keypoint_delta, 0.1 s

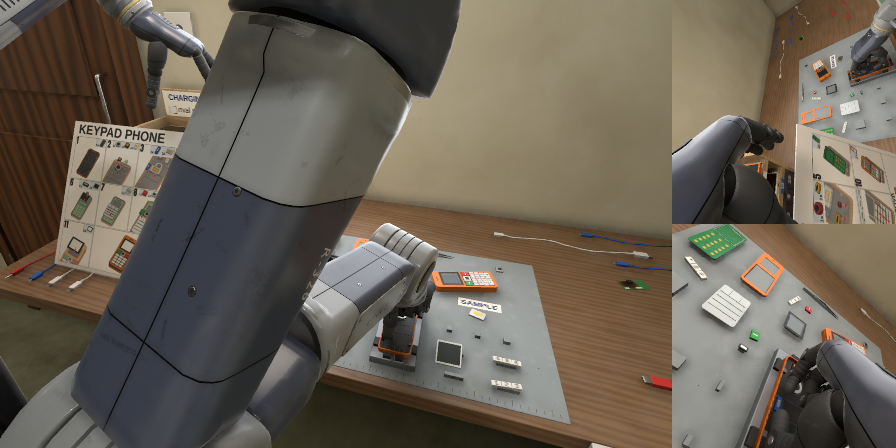R 94 451 460, 0 100 0, 33 0 94, 8, tips 18 30 107, 18 63 108, 7 44 70, -10 39 61, -21 40 55. L -254 142 675, 0 100 0, -99 0 -14, 96, tips 15 12 123, 21 -106 124, 4 -106 125, -13 -107 122, -28 -104 102. Base. Camera 1294, 0 49 87, 100 -1 0

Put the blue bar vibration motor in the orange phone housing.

R498484496494499484502501506t499488502i498513501m500500503r499501503l500500503 L500500500500500500500500500 B500500500
